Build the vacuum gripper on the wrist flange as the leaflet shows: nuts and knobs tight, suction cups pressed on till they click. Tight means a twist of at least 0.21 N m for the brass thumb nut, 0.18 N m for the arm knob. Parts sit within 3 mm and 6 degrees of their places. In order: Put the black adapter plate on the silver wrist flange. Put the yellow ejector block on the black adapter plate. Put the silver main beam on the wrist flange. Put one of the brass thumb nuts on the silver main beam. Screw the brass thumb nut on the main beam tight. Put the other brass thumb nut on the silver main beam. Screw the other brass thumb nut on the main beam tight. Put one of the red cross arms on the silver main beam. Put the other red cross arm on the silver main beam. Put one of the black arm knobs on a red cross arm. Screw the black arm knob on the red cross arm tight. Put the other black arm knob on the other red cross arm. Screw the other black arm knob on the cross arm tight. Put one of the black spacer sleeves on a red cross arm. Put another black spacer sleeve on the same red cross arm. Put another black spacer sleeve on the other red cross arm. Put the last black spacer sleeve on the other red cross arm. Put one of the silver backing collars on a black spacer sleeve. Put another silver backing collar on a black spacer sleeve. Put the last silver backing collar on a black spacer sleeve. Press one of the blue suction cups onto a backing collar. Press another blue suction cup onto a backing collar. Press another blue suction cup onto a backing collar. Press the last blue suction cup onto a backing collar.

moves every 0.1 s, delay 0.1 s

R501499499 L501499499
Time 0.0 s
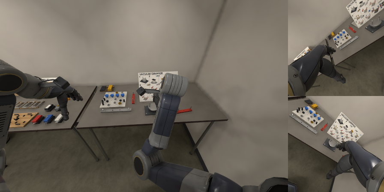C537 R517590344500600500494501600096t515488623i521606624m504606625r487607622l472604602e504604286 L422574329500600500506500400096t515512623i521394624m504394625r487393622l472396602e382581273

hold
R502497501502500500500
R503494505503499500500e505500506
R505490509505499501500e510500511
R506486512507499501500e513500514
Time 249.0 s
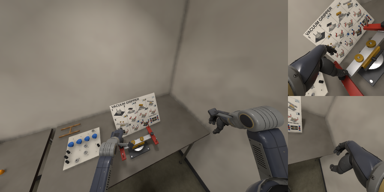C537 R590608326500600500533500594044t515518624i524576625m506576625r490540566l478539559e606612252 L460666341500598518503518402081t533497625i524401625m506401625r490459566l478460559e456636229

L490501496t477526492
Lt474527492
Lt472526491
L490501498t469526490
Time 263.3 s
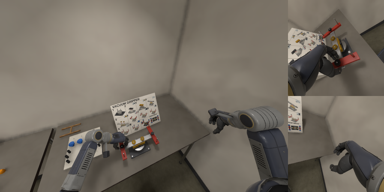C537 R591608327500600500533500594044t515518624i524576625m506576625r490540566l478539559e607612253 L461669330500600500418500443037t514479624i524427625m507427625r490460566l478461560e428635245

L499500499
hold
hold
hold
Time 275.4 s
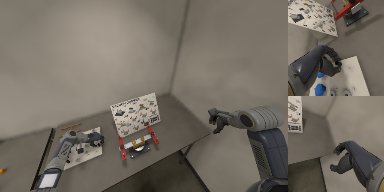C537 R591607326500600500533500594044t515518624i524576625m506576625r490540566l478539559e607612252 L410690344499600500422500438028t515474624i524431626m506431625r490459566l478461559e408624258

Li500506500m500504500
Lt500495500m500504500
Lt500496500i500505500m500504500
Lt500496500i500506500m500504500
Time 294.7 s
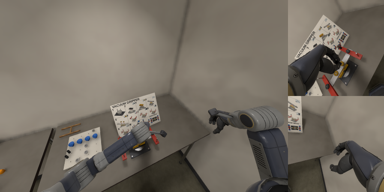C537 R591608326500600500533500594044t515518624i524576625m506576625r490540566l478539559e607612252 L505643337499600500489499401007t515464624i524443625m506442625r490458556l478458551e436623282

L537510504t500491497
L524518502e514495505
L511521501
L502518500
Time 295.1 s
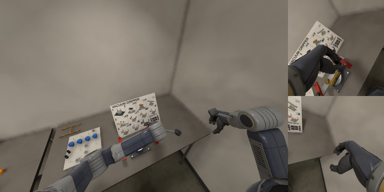C537 R591608326500600500533500594044t515518624i524576625m506576625r490540566l478539559e606612252 L522647339499600499489499401007t515465624i524444625m506442625r490458556l478458551e446618289

L498512499t500492498
Lt500494498i499505498m501502499
hold
hold
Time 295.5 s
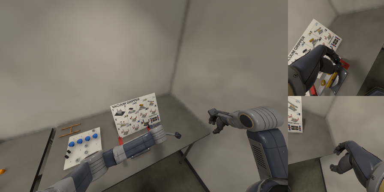C537 R591608326500600500533500594044t515518624i524576625m506576625r490540566l478539559e607612252 L523653340499600500489500401007t514465624i524444625m506442625r490458556l478458551e447620287

Lt501493498i499504498
hold
L498499499
hold
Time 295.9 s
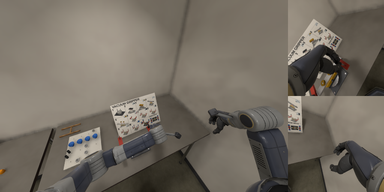C537 R591608326500600500533500594044t515518624i524576625m506576625r490540566l478539559e606612252 L523653340499600500489500401007t514465624i524444625m507442625r490458556l478458551e447620287

hold
hold
L500501498502500500500
L500502498503500500500
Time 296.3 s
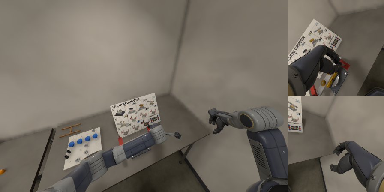C537 R591608326500600500533500594044t515518624i524576625m506576625r490540566l478539559e606612252 L523653340499600500489500401007t515465624i524444625m507442625r490458556l478458551e447620287

L500502498
L500501499
L500501499
L499502499
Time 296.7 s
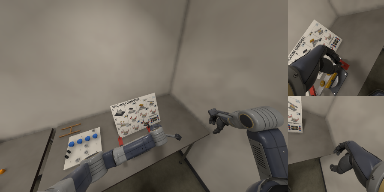C537 R591608326500600500533500594044t515518624i524576625m506576625r490540566l478539559e606612252 L523654340499600502489502401007t515465624i524444625m507442625r490458556l478458551e447620287

L499503499
L499504499
hold
L499500498t502493498
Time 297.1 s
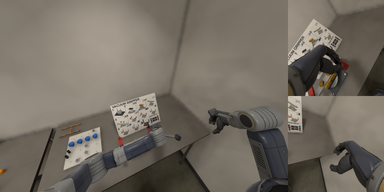C537 R591608326500600500533500594044t515518624i524576625m506576625r490540566l478539559e606612252 L523656340499600502489502401007t515465624i524444625m507442625r490458556l478458551e447621286

hold
hold
L499504499
L499510499
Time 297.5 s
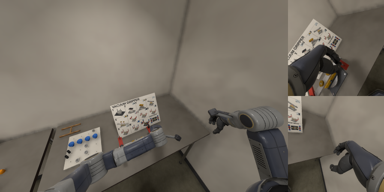C537 R591608326500600500533500594044t515518624i524576625m506576625r490540566l478539559e606612252 L523656339499600502489502401007t515465624i524444625m507442625r490458556l478458551e446621286

L498514498
L498515498
L498515499
L498513498
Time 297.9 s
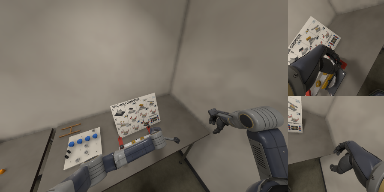C537 R591608326500600500533500594044t515518624i524576625m506576625r490540566l478539559e606612252 L523662339499600502489502401007t516465624i524444625m507442625r490458556l478458551e446622284

L498509498
L499506498
L499503499
hold
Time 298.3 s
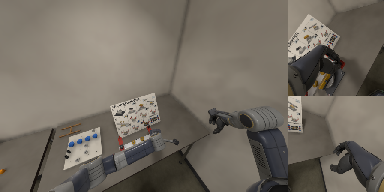C537 R591608326500600500533500594044t515518624i524576625m506576625r490540566l478539559e606612252 L523666339499600502489502401007t516465624i524444625m507442625r490458556l478458551e446623282

hold
Lt500495499i499504499
Lt500499500i500501500m500501500
Lt500501500i500499500m500499500
Lt500502500i500498500m500498500
Lt500503500i500497500m500497500
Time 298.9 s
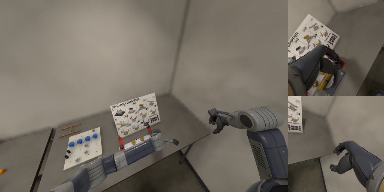C537 R591608326500600500533500594044t515518624i524576625m506576625r490540566l478539559e606612252 L523666339499600502489502401010t516466624i525442625m507441625r490458556l478458551e446624282

Lt500505500i500496500m500496500
Lt500507500i500490500m500492500r500500503l500502504
Lt500506500i499492500r500501504l500501503
Lr500502507l501502506
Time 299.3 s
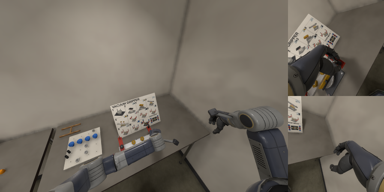C537 R591608326500600500533500594044t515518624i524576625m506576625r490540566l478539559e606612252 L523666339499600502489502401023t515472624i525434625m507434625r490458558l478460553e446624282

Lr500501504
L499498499r500500503l500500503
L499491498r500500502l500500502
L498481498l500500502e498496507
